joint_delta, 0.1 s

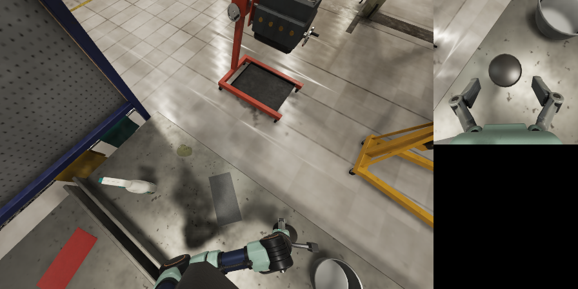R joints 36 -6 117 -9 -82 16, 311 -268 984, 30 -40 -87, -80 -60 0, 96. Torso joints 426. Base. Head 37 69. Camera 245 34 1683, 29 22 -93, 60 -80 0

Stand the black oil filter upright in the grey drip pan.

R506511447503545501500
